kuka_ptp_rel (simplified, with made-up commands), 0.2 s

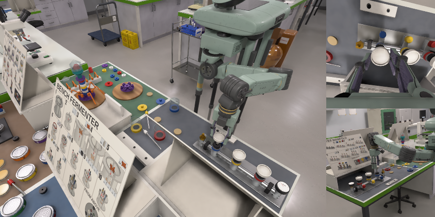R joints -92 102 72 102 74 104 156, 592 297 138, 0 0 -100, -18 98 0, 48. Torso joints 580. Base. Camera 1098 486 729, -52 -54 -66, -71 70 -2

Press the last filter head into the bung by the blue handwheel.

PTP_REL {A1 -0.08, A2 -0.60, A3 0.59, A4 0.54, A5 0.63, A6 -0.52, A7 -0.14}
GRIP(40.1)
